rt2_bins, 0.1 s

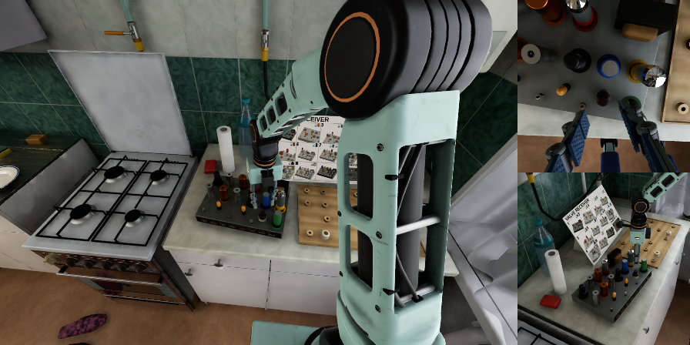R 447 172 152, 1 0 -100, 31 -95 0, 45. Base. Camera 2 143 713, 72 7 -69, 10 -100 0

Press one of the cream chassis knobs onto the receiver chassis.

0 128 122 147 128 129 133 171 128 128 128
